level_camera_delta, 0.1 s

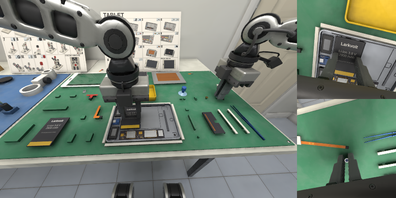R 274 240 297, 0 100 1, 5 1 -100, 9. L -55 243 205, 0 100 0, 100 0 5, 36. Base. Head 0 41. Camera 260, 0 66 75, 100 0 0

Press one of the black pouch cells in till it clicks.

R500500500500500500499 L499492500500500500500 B500500500
